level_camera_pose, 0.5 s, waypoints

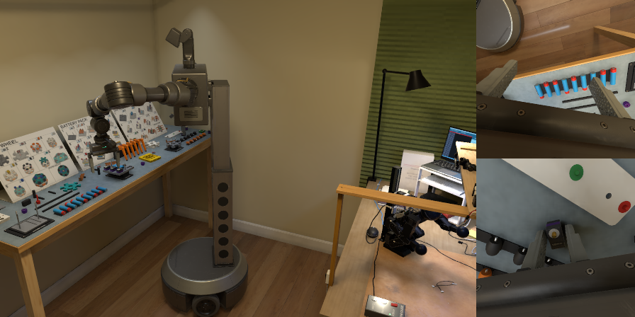R -412 878 2801, 0 100 0, -29 0 96, 30. L -621 697 1677, 0 100 0, -79 0 -61, 110. Base. Camera 900, 0 36 93, 100 0 0
R397720950500600500471500596030 L345674669500600500421500439110 B500500500

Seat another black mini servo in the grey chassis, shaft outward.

R397720950500600500471500596000
